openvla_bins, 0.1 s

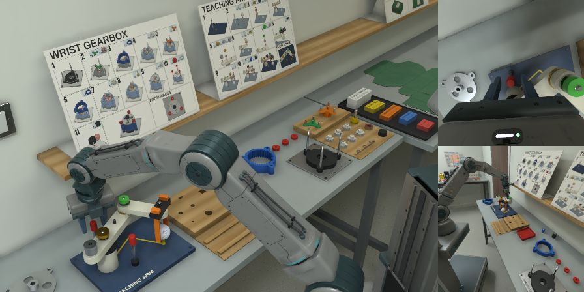R -336 211 1322, -9 74 67, 86 -27 42, 44. Base. Camera 989, 0 -84 -54

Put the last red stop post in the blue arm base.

128 128 128 128 128 128 116 128 128 128
